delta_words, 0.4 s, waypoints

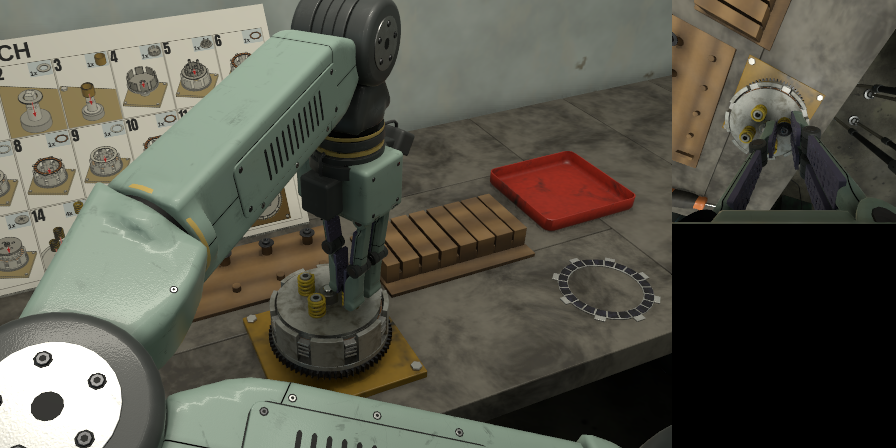R 3 430 524, 0 100 -1, 75 0 -66, 17. Base. Camera 538, -1 57 82, 100 3 0

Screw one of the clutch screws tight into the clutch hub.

R away 1 tipaway 0 open 15 B500500500
